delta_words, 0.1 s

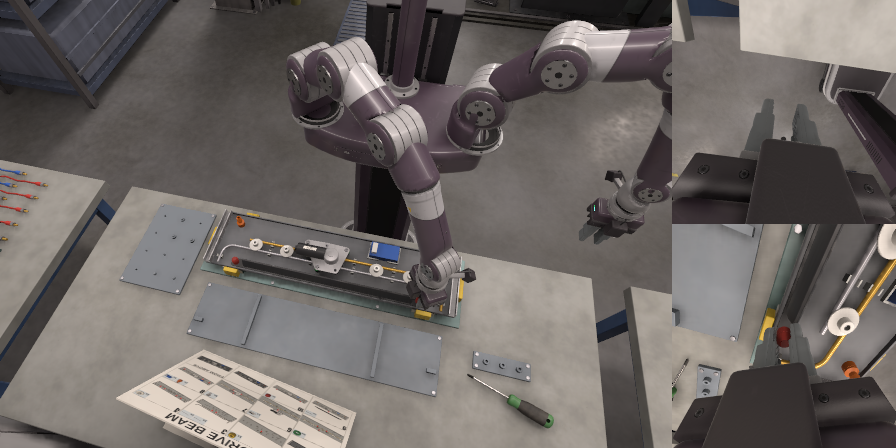R 190 938 321, -1 100 0, -29 0 96, 16. L 613 854 452, 0 100 1, -96 0 28, 24. Base. Camera 1015, -2 87 50, 100 2 0

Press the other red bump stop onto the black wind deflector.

R right 4 down 7 away 2 tipaway 0 close 16 L right 1 near 1 tipaway 0 B500500500
